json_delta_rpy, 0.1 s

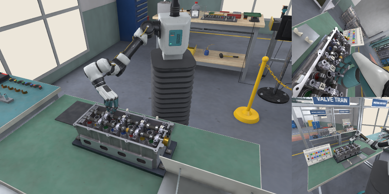R 552 -407 207, 21 -9 -97, 53 85 3, 11, tips 15 32 125, 25 58 126, 6 59 125, -9 40 59, -20 38 54. Base. Camera 1383 -236 853, -82 1 -57, 3 100 -3

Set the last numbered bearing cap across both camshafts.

{"arm": {"position": {"x": -9.1, "y": -21.9, "z": -0.4}, "rotation": {"roll": 0.0, "pitch": 0.0, "yaw": 1.4}, "grip": 0.00}}
